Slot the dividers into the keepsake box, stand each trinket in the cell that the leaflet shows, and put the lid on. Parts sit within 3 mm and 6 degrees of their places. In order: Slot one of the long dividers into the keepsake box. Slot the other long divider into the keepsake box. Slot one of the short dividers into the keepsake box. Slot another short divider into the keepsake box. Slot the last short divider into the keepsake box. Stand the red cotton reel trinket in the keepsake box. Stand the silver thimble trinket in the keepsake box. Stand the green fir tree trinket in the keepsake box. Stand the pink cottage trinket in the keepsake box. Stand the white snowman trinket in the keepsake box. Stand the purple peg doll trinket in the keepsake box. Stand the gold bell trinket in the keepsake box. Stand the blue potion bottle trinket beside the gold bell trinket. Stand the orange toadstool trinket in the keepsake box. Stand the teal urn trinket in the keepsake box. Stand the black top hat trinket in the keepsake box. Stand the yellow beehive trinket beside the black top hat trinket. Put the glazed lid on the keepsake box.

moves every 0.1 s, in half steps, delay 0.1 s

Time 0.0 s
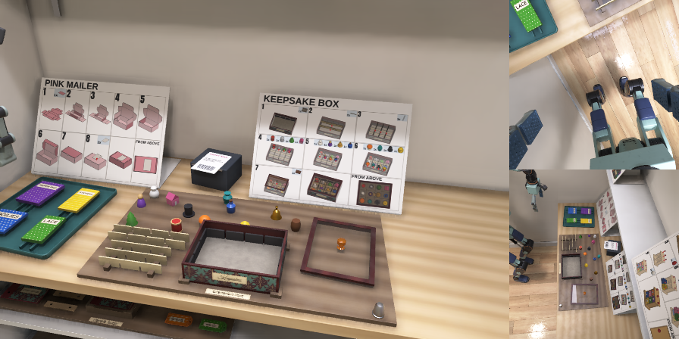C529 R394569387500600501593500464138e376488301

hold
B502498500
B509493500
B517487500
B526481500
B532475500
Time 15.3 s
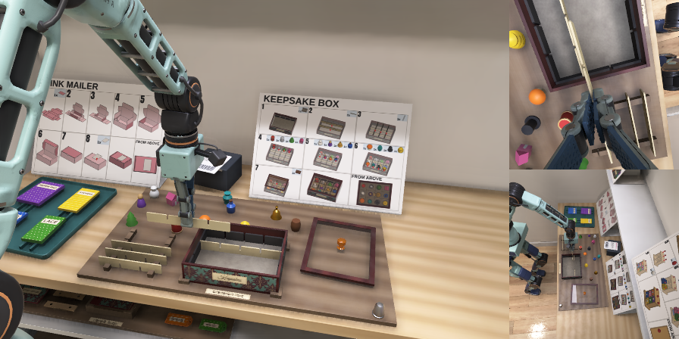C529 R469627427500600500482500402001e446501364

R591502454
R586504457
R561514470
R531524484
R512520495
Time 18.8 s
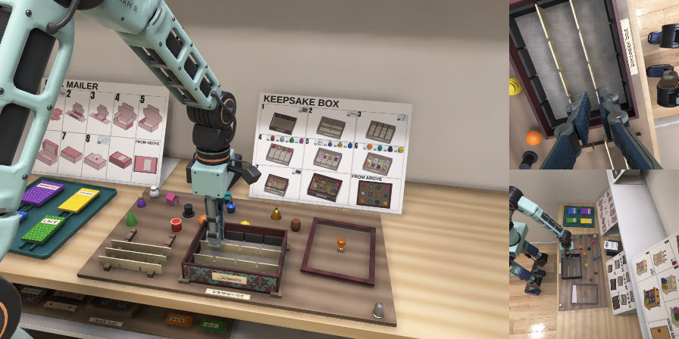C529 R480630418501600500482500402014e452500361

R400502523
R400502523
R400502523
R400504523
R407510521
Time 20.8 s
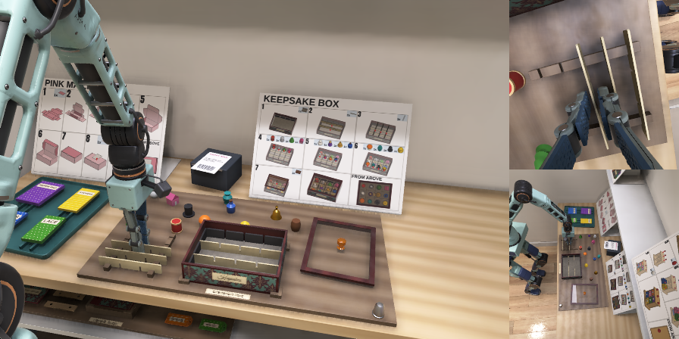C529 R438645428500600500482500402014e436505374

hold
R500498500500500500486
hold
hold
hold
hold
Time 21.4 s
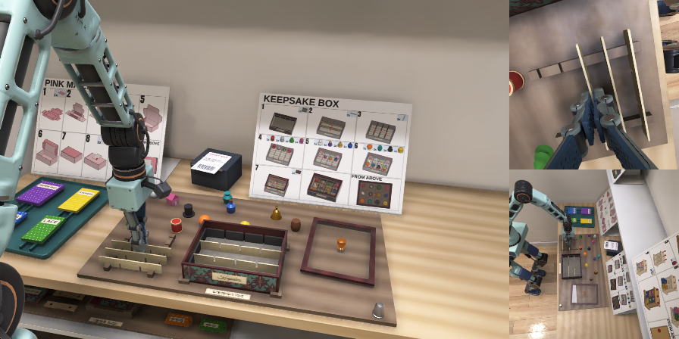C529 R438645428500600500482500402002e436505374

hold
hold
hold
R500484500
R500464500
R500442500500496500500
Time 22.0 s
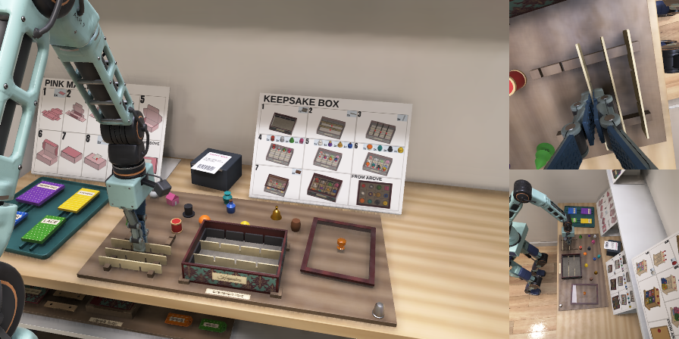C529 R438643428500600500482500402001e436505374

R503428500500490500500
R517434498500480500500
R532450496500468500500
R550474493498462499500
R563492490498462499500
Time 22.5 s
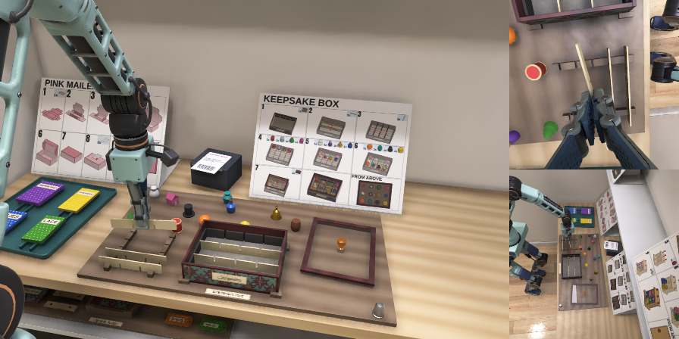C529 R443627427501600501501501400001e436498363

R569500492500462500500
R570500491500462500500
R570500491500464500500
R570502491498464499500
R570502491498462499500e542508493
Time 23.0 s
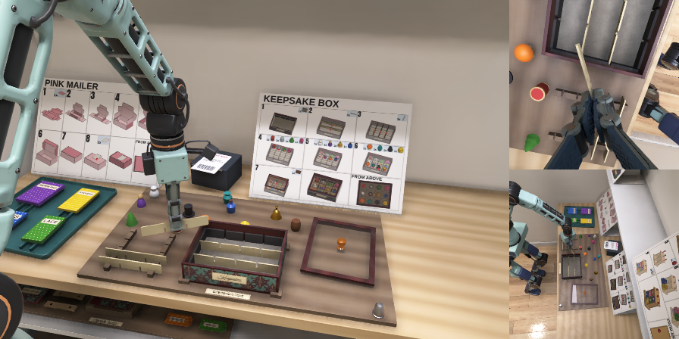C529 R462627425500600501535501406001e445499361

R567502491500462500500
R569500490500462500500
R567502491501462498500
R567502491501462498500
R569500490500462500500
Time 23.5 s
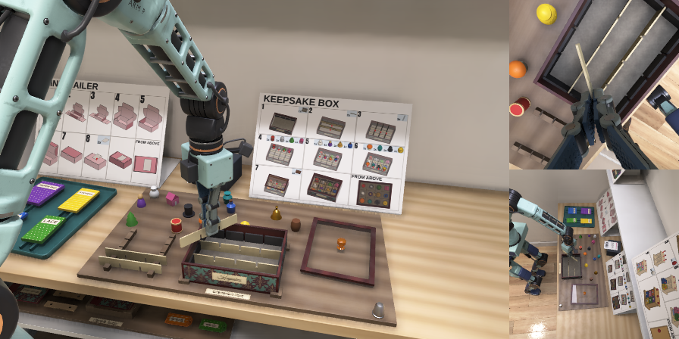C529 R481627422500600501566500425001e455501359

R570500491500462500500
R572500492500462500500
R567500491498464499500
R565502491501464498500
R549516494501474498500
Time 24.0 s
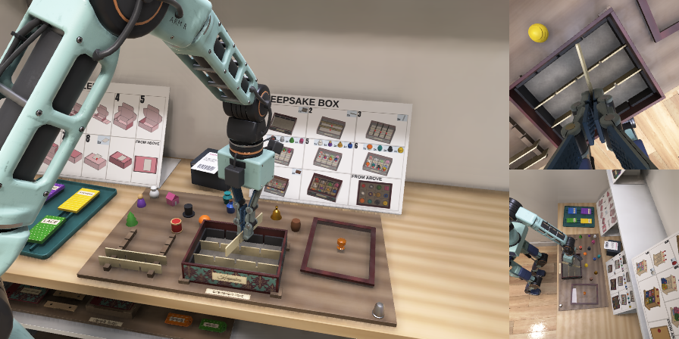C529 R499627420500600500588500452001e466505357

R532526496501484498500
R514520499
hold
hold
R500500500
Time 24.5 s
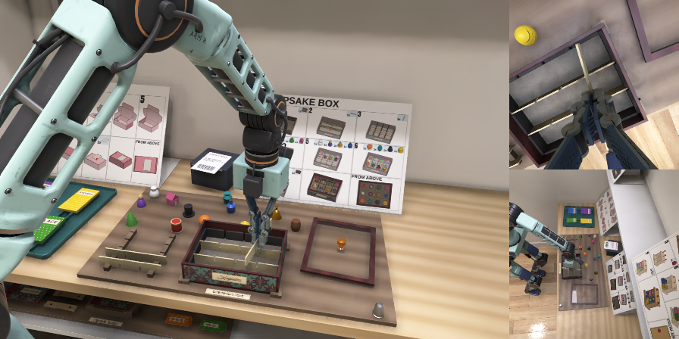C529 R505631419500600501592500462001e471508357

R500502500
R499506502499500502500
R497510503499498502500
R497518503500492500500
R499524502500484500500
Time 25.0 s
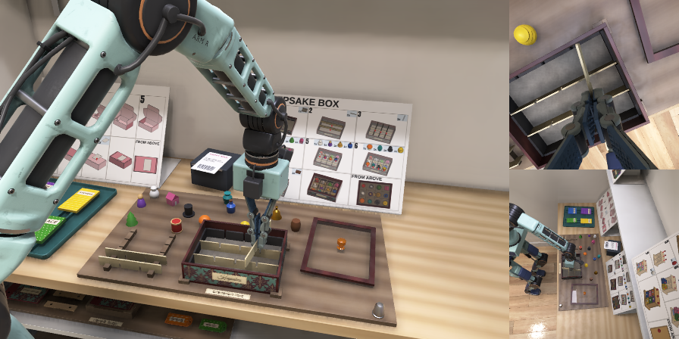C529 R505633420500600500593500463001e472509358

R500524500500474500500
R501520498500468500500
R500522500501478498500
R499528502
R499534502
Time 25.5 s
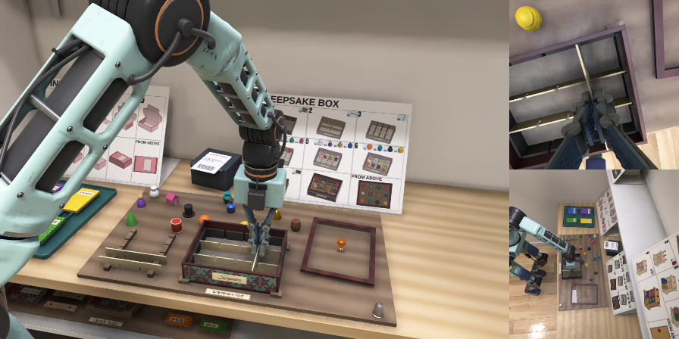C529 R505639420500600501598500482001e475512359

R500534500
R500522500
hold
hold
R500502500502500501514
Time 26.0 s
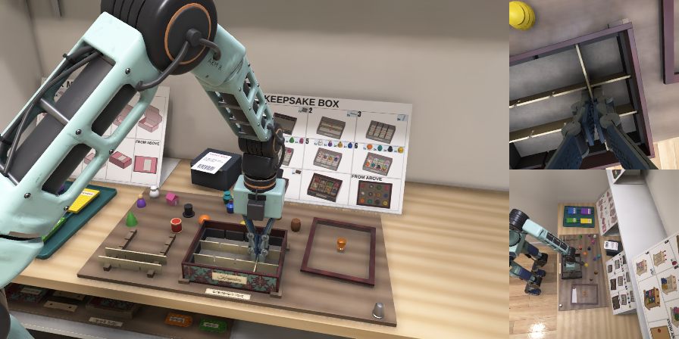C529 R505645420500600500598500482001e476515361

R500502500502500501508
R500502500500500500500
hold
hold
hold
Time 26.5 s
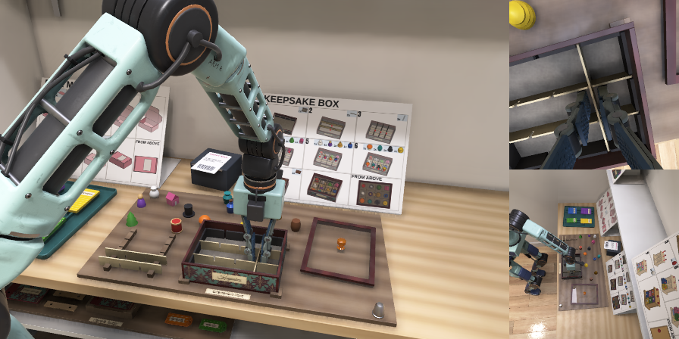C529 R505645420500600501598500482014e476515361

R501482498
R500464500
R497448500500506500500
R492442501500514500500
R479448500500524500500
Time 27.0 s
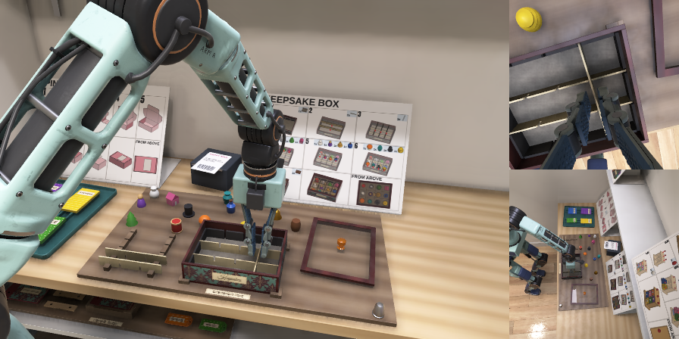C529 R504637420500600501598500479014e474512359

R463462500499532502500
R452480501499536502500e470480496
R445492503500536500500
R442500501500536500500
R442500501500536500500
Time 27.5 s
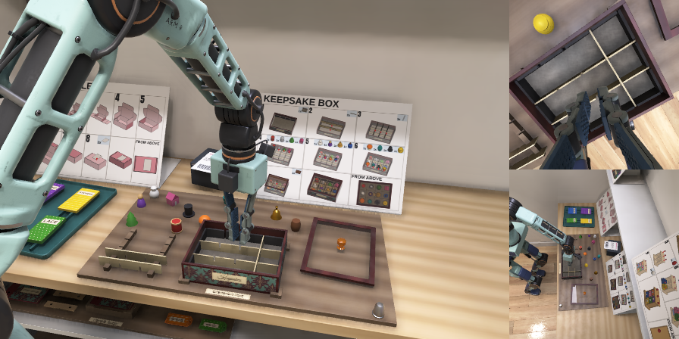C529 R493629420500600501587500451014e465505357

R443500502499536502500
R443500502499536502500
R443502502500536500500
R443502502500538500500
R443502502500538500500
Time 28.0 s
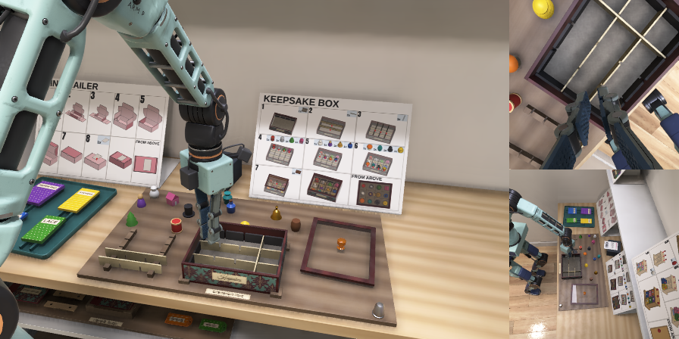C529 R477630420501600501565500424014e455501358

R442500501500536500500
R442500501502536501500
R445500501500536503500
R445500501499536502500
R442498501500536500500
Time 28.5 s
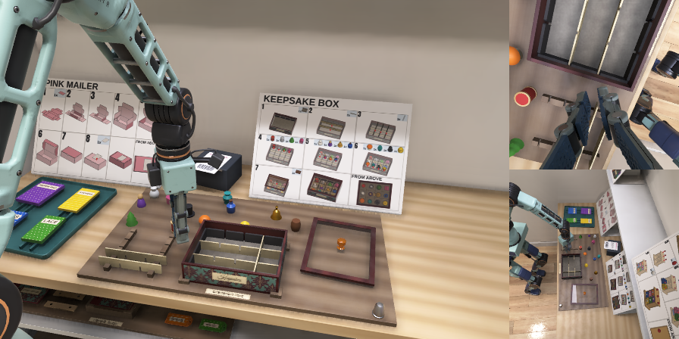C529 R462630420500600501535500406014e447499359

R442498501500538500500
R442500501500538500500
R443502502500536500500
R443502502500536500500
R446508502499536502500
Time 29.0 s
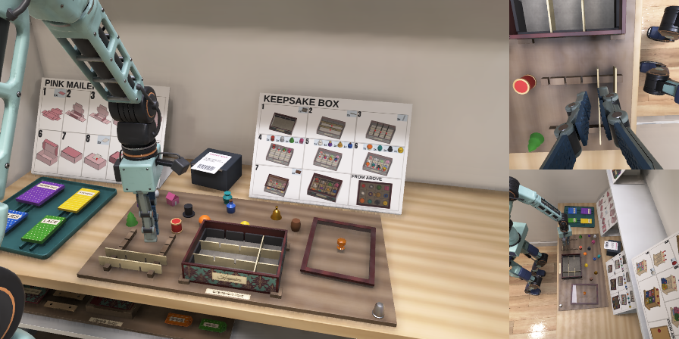C529 R446630421501600500501500400014e438497360

R452516501499534502500
R469530500500520500500
R487536500
R497524500
R500508500
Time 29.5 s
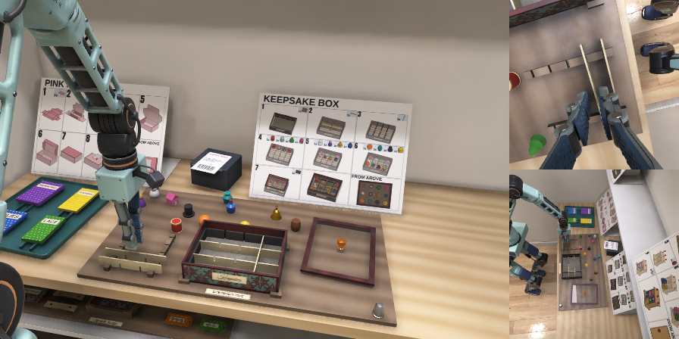C529 R438636421501600500482500402014e433499364

hold
hold
R499516502
R497534500
R498542499
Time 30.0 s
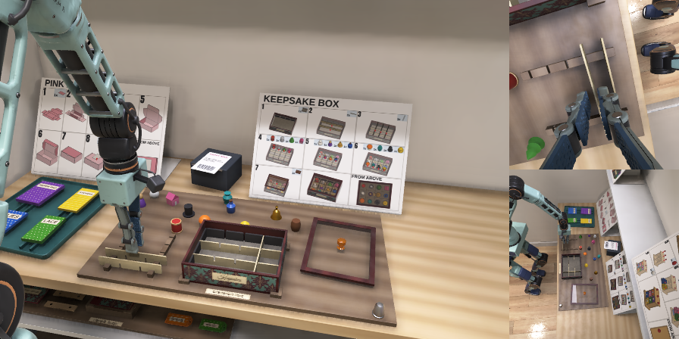C529 R437639421501600500482500402014e434500366

R498538499e512516523
R498522499e511510515
R501508498e505502504
Re500498500
R500500500502500501486
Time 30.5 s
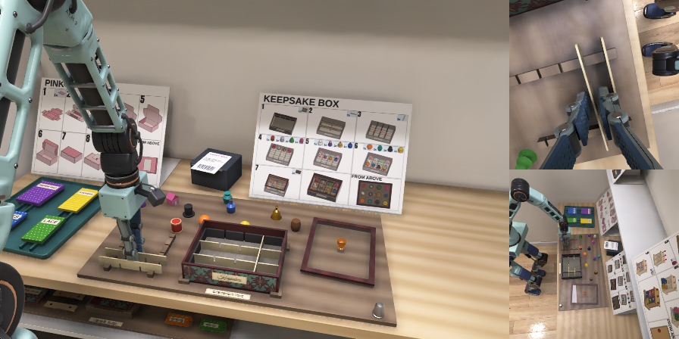C529 R437645421501600500482500402014e435503371

hold
R500500500500500500500
hold
hold
hold
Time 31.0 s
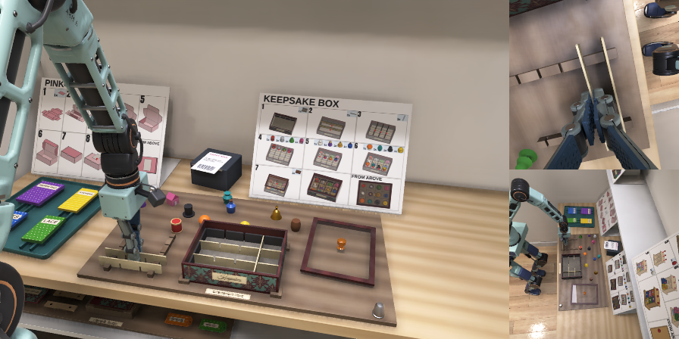C529 R437645421501600500482500402001e436503371

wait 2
R500482500
R500462500
R500442500500496500500
R503434500500492500500
R513438500500480500500
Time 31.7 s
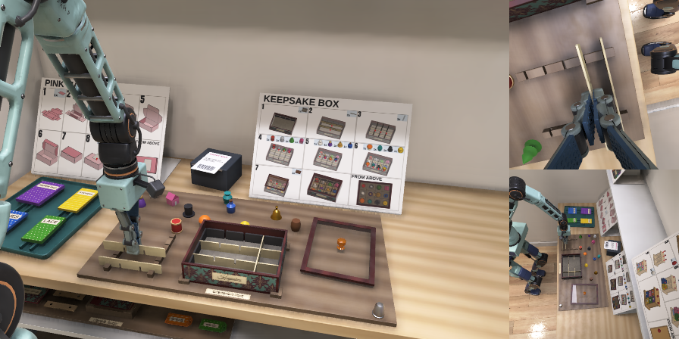C529 R437638421501600501483501401001e435499366

R524450499500468500500
R538472501497464500500
R551490501497464500500
R558500502500462500500
R560502500500462500500
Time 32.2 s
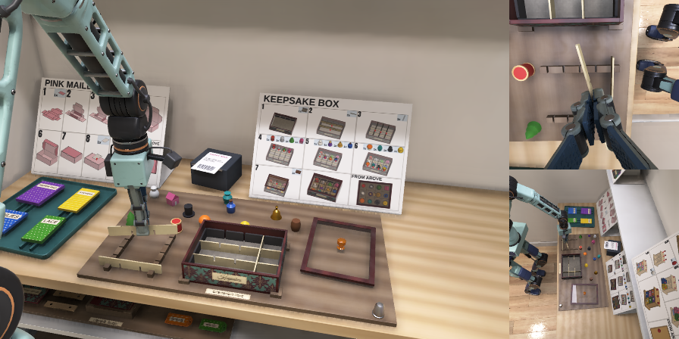C529 R445627421500600500510500401001e438496358

R561502499500462500500
R560500500501462498500
R558500499501462498500
R560502500501462498500
R561502502500462500500
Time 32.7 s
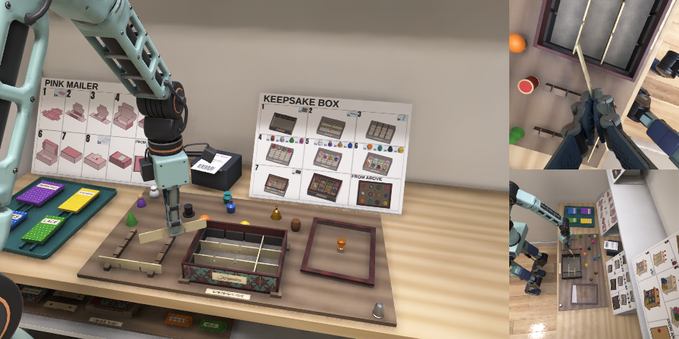C529 R461627421500600501545501411001e446498358

R558500502498462499500
R558500502498462499500
R558500502501462498500
R560500500500462500500
R557500501500464500500
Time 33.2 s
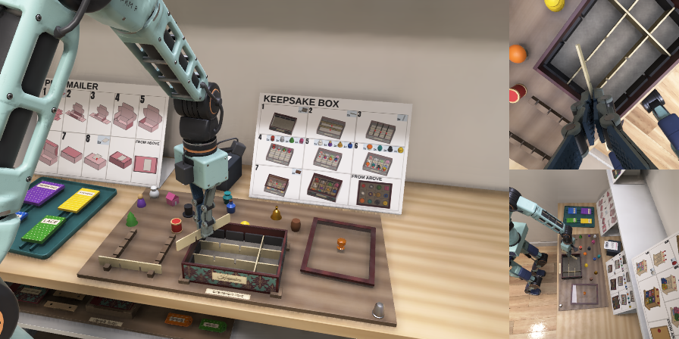C529 R478628421500600501574500432001e455501358

R558502502500464500500
R555504499501464498500
R543514499501472498500
R528526500501484498500
R513520500500494500500
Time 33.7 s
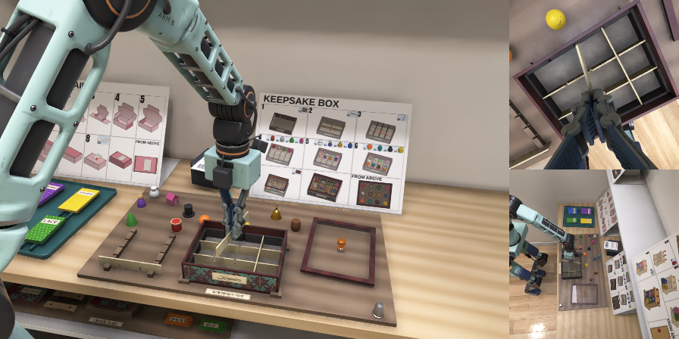C529 R492629422500600501591500459001e464504358

hold
hold
R500500500
R500502500
R497504500
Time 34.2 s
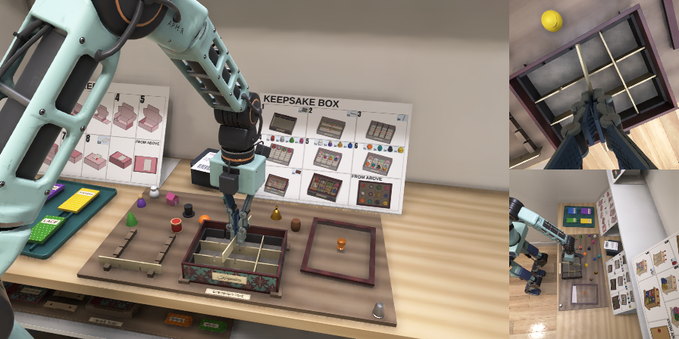C529 R494631422500600501592500462001e465506359

R496510502500498500500
R497518500500492500500
R500524500500484500500
R500522500500474500500e520514501
R500520500500468500500
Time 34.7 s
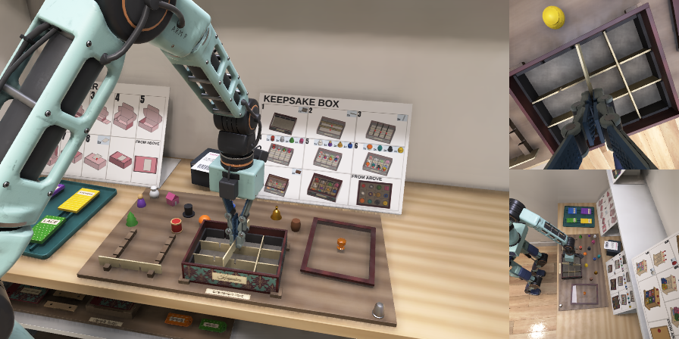C529 R493635422500600501594500467001e467507360

R500524500500478500500
R499530502
R497534500
R497534500
R497522500
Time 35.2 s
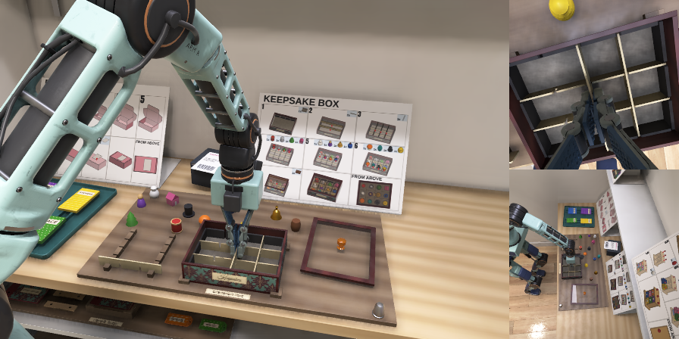C529 R493642422500600501598500482001e471511362

hold
hold
R497502500500500500514
R497502500500500500508
hold
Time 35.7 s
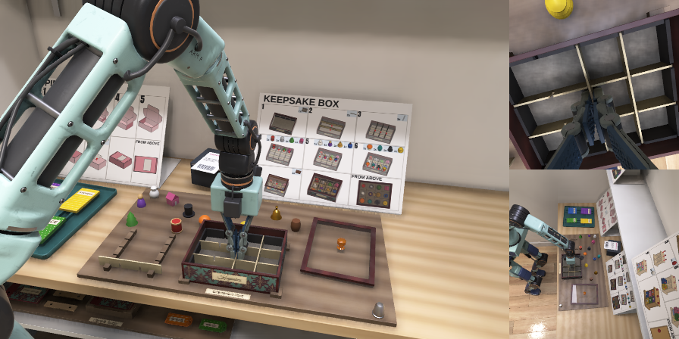C529 R493645422500600500598500482002e471512363

hold
hold
hold
R502482501
R503464500
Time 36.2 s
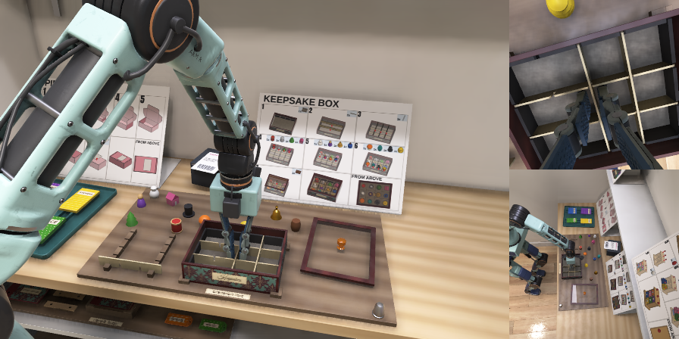C529 R493645422500600500598500482014e471513363

R500448500500506500500
R496444499500512500500
R484450497500522500500
R471462497500532500500
R461478496499536502500
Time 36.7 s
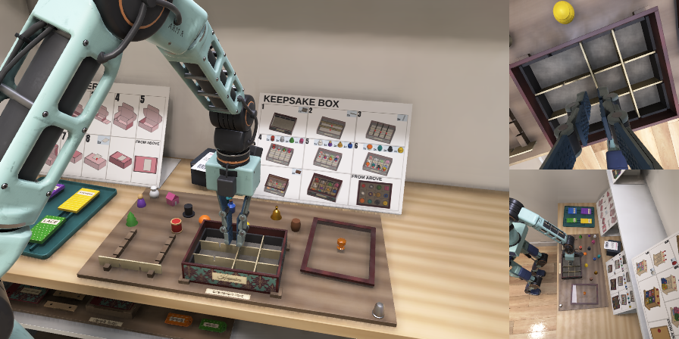C529 R491632422500600501595500470014e466506359

R455490494499538502500
R452498491500538500500
R450498492500536500500
R451500493500536500500
R450500495500536500500
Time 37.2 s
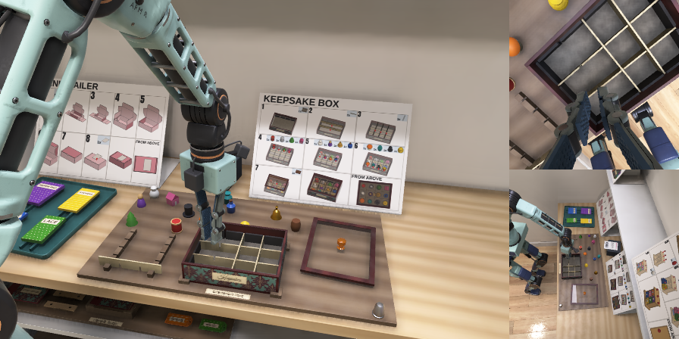C529 R478629420500600501579500439014e456501358

R450500495500536500500
R450502495499536502500
R453502494499538502500
R451500493500538500500
R451498493502536501500
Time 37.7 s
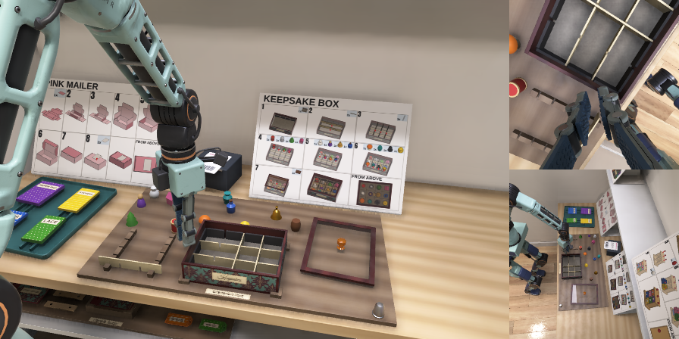C529 R465630418501600500554500416014e448498358

R450500495502536501500
R451502493499538502500
R453500494500536500500
R451500493500536500500
R450500495500536500500
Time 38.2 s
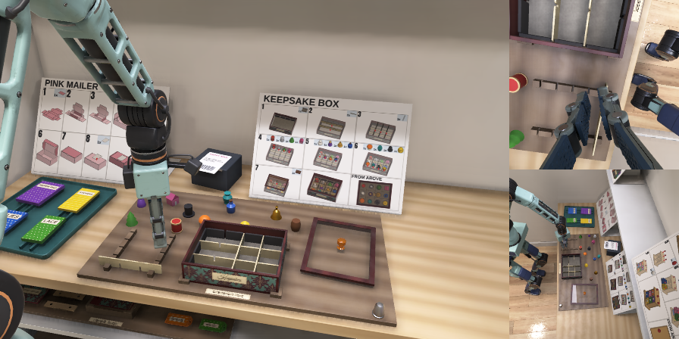C529 R452630416501600501522501402014e440496357

R450500495499536502500
R451500493499538502500
R454508493500536500500
R458518494500532500500
R473530498500520500500
